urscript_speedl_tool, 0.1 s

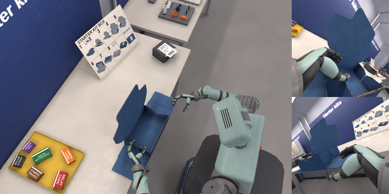R 206 1304 710, -53 22 -82, -84 -24 48, 60, tips 13 3 104, 18 76 105, 3 76 105. L -30 1258 454, 44 11 89, 89 9 -45, 46, tips 12 -11 104, 18 -69 105, 3 -69 105. Base. Camera 2137, 0 86 51, 100 0 0

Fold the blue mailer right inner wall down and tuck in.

speedl(in_tool([-0.107, -0.069, -0.063, -0.25, -0.07, -0.63]), a=5) # right
rq_move(64) # right
set_thumb([0.000, 0.000, 0.000]) # right
set_index([0.000, 0.000, 0.000]) # right
set_middle([0.000, 0.000, 0.000]) # right
speedl(in_tool([0.000, 0.000, 0.000, 0.00, 0.00, 0.00]), a=5) # left
rq_move(90) # left
set_thumb([0.000, 0.010, 0.001]) # left
set_index([0.000, 0.000, 0.000]) # left
set_middle([0.000, 0.000, 0.000]) # left
set_base([0.000, 0.000, 0.00])
